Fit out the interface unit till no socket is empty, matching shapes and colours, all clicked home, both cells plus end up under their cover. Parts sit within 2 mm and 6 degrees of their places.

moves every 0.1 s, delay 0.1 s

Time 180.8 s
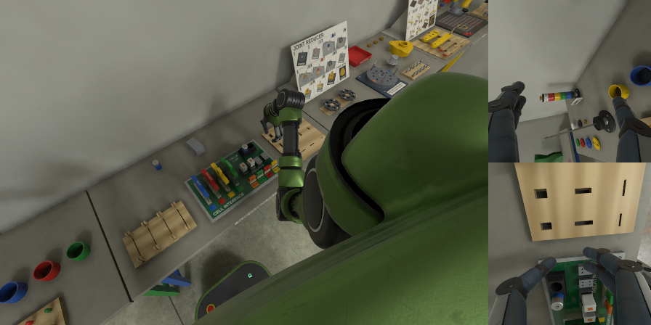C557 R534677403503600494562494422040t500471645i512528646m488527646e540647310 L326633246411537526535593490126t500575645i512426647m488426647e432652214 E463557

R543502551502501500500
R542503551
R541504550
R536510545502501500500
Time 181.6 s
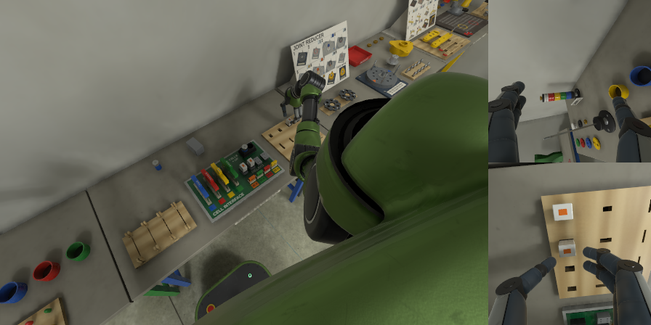C557 R558682433502600496561495421040t500471645i512528646m488527646e551630336 L326633245411537526535593490126t500575645i512426647m488426647e432652214 E463557

R500513499
hold
hold
hold
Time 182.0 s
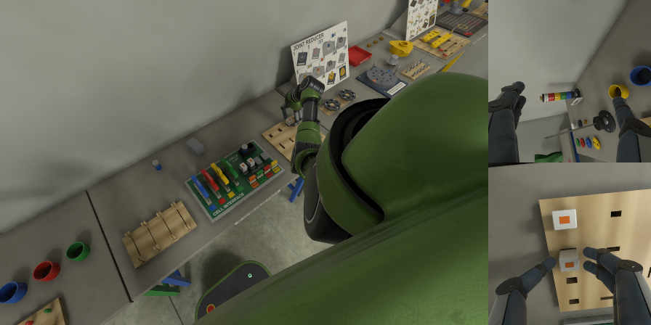C557 R559688434503600497561496421040t500471645i512528646m488527646e551630337 L326633245411537526535593490126t500575645i512426647m488426647e432652214 E463557

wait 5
R499498499
hold
hold
hold
Rt500504500i500497500m500497500
Rt500512500i500489500m500489500
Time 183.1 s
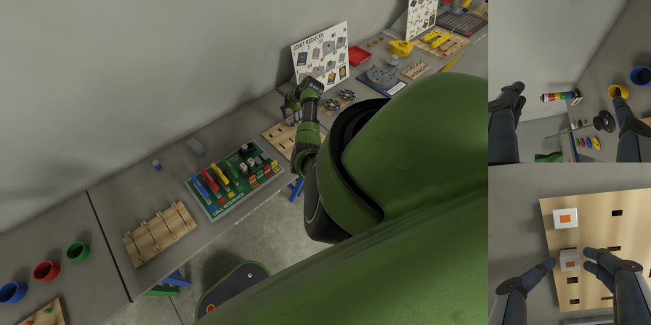C557 R559688434503600497561496421040t500471645i512528646m488527646e551630336 L326633245411537526535593490126t500575645i512426647m488426647e432652214 E463557

Rt500512500i500489500m500489500
Rt500501500i500499500m500499500
Rt500508497i500495498m500494498
Rt500519491i500486495m500486495
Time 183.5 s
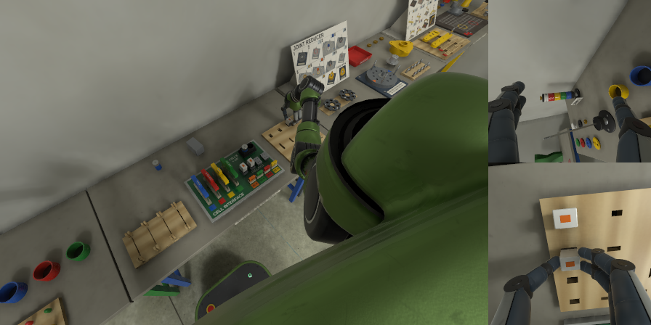C557 R559688434503600497561496421025t500479646i512521647m488521647e551630337 L326633245411537526535593490126t500575645i512426647m488426647e432652214 E463557

Rt500528485i500478491m500478491
R500496498t500526487m500478491
R499488496i500478491m500477490
R496479492i500477491
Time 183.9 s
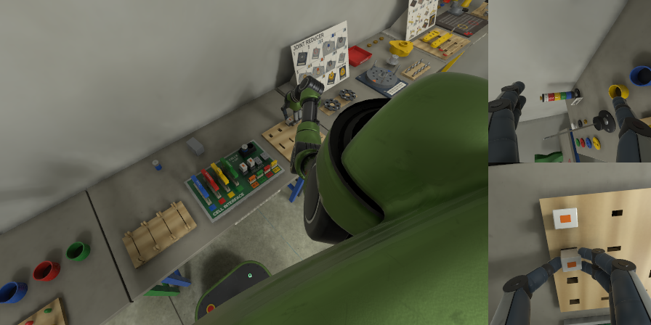C557 R559688434503600497561496421021t500483644i512521646m488521646e551630336 L326633245411537526535593490126t500575645i512426647m488426647e432652214 E463557

R486476480
R475478465
R465483452499500500500
R459488444499500499500
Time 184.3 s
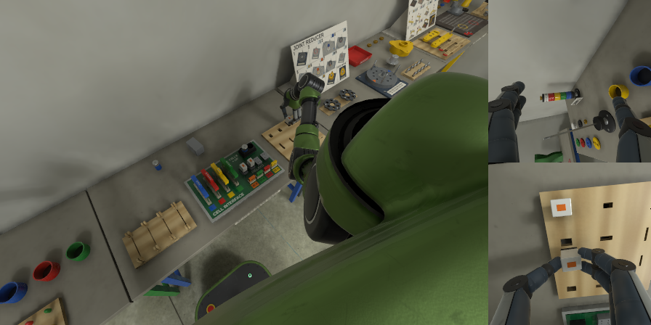C557 R555682429503600497561496421021t500482644i512521646m488521646e549634332 L326633245411537526535593490126t500575645i512426647m488426647e432652214 E463557

R457491440498500499500
R456493438
R457493438498500499500
R457493438498500499500
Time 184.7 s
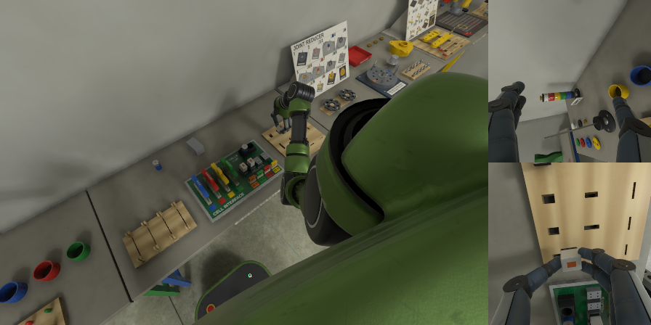C557 R542678411504600497561495421021t500483644i512521646m488521646e543645316 L326633246411537526535593490126t500575645i512426647m488426647e432652214 E463557

R457493438
R458494439498500499500
R460497444
R465501450
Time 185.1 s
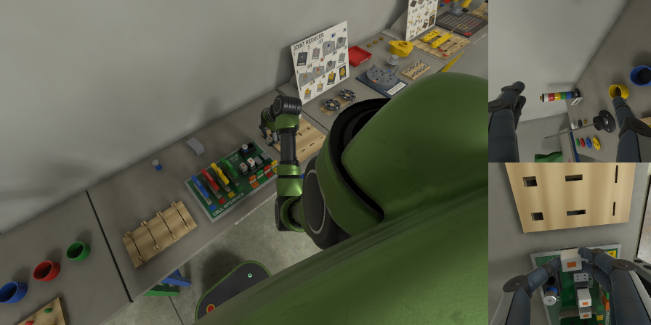C557 R528676392505600495560493421021t500483644i512521646m488521646e538651300 L326633246411537526535593490126t500575645i512426647m488426647e432652214 E463557

R473508463t500524489m500476490
R482514475
R491514487
R496510494499500501500t500520492i500481493m500480492
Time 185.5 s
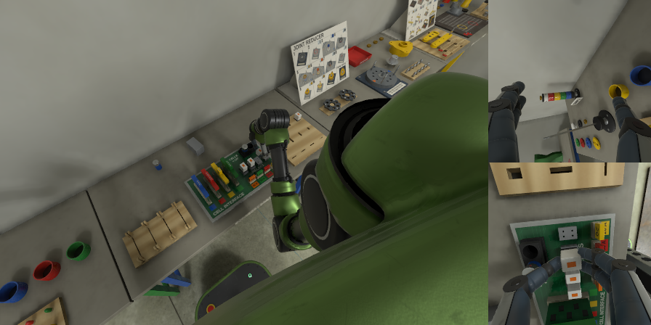C557 R518678379506600495560492421021t500482644i512520646m488520646e537653288 L326633246411537526535593490126t500575645i512426647m488426647e432652214 E463557

hold
hold
hold
hold
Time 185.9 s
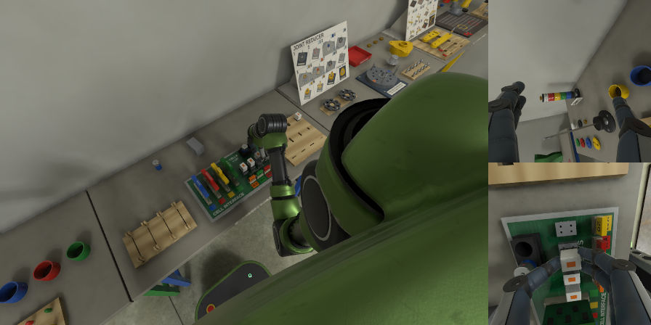C557 R517681377505600494561492421022t500482644i512520646m488520646e537654286 L326633246411537526535593490126t500575645i512426647m488426647e432652214 E463557

hold
hold
R502500500
hold
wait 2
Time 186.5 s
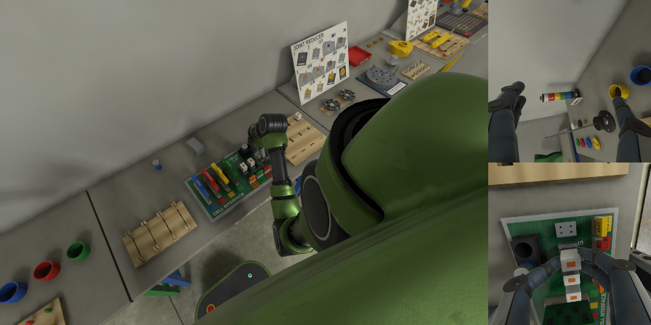C557 R517681377505600494561492421022t500482644i512520646m488520646e537654287 L326633246411537526535593490126t500575645i512426647m488426647e432652214 E463557

hold
R501501500500501500500
R500503501500502500500
R500507501
R500510500
R501513499
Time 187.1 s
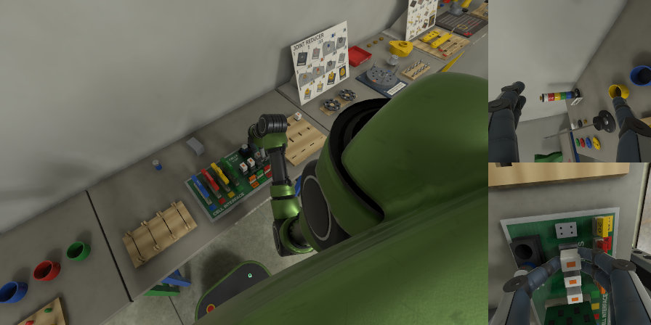C557 R517682378505600493559492420022t500482644i512520646m488520646e537654287 L326633246411537526535593490126t500575645i512426647m488426647e432652214 E463557

R501515499t500522491i500480492m500479492
Rt500524489i500478491m500477491
hold
R501503500
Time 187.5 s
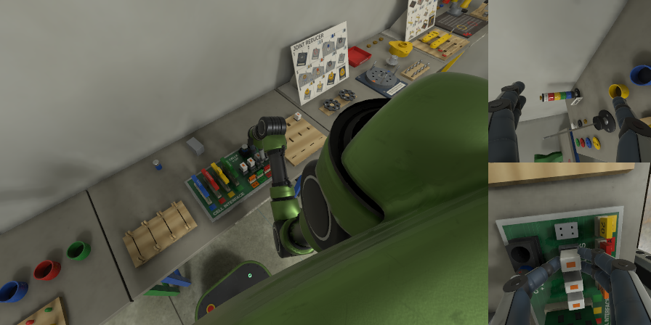C557 R517685378505600494559492420021t500482644i512520646m488520646e537654286 L326633246411537526535593490126t500575645i512426647m488426647e432652215 E463557

R502499500
R502498500
hold
hold
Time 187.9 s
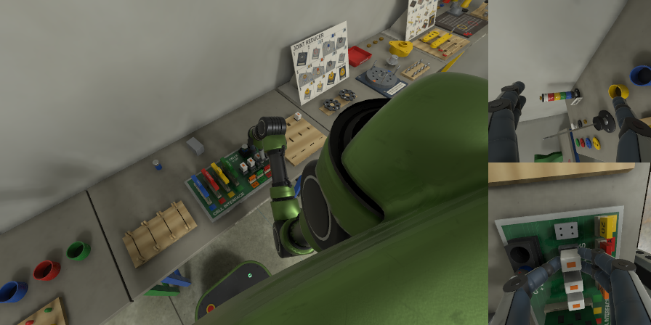C557 R517684378505600493559492420021t500482644i512520646m488520646e537654286 L326633246411537526536593490126t500575645i512426647m488426647e432652214 E463557

hold
R501499500
hold
Rt500512496i500488496m500488496
Rt500499500i500499500m500499500
Rt500499500i500501500m500501500
Rt500498500i500502500m500502500
Rt500497500i500503500m500503500
Rt500494500i500505500m500505500
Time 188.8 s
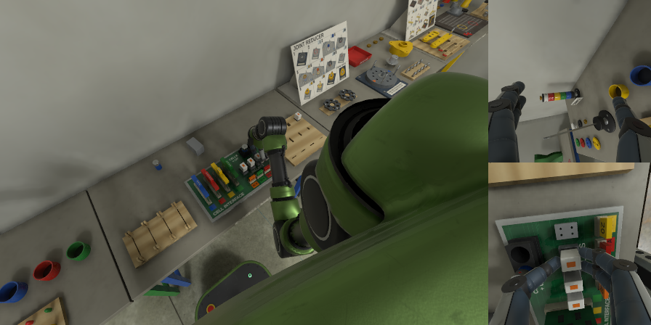C557 R517684378505600493559492420026t500479644i512522646m488523646e537654286 L326633246411537526535593490126t500575645i512426647m488426647e432652214 E463557

R501493499t500493501i500505500m500505500
R501482499i500503500m500503500
R506473506
R516472520t500498500
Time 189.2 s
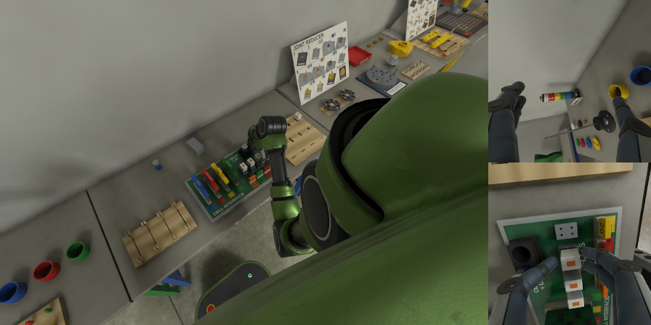C557 R517682378505600493559492420038t500473645i512527646m488527646e537654286 L326633246411537526535593490126t500575645i512426647m488426647e432652214 E463557

R528478534t500499500
R538488546501500500500
R543496552
R545500555501499501500i500501500
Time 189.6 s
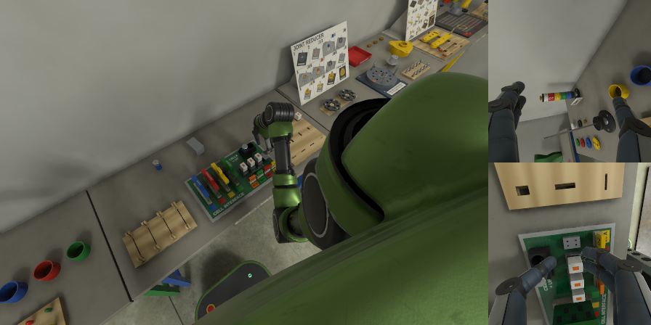C557 R524675386505600494559492420039t500471645i512527646m488528646e538652297 L326633246411537526535593490126t500575645i512426647m488426647e432652214 E463557

R545502555
R545502554502499501500
R545503553
R546502553
